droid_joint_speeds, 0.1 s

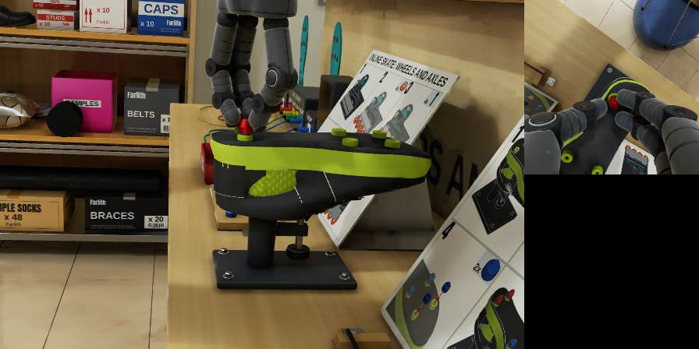R joints 159 31 -126 117 -71 52 46, 571 -165 222, -1 0 -100, -51 86 0, 10, tips 0 -17 176, 15 15 178, -15 16 178. Torso joints 326. Base. Camera 473 -968 359, 14 96 -26, 99 -13 7

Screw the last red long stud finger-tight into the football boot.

[0.10, -0.08, -0.17, 0.01, 0.20, 0.04, -1.78, 0.93, 0.000, 0.000, 0.000, 0.000, 0.000, 0.000, 0.000, 0.000, 0.000, 0.004, 0.000, 0.000, 0.00]
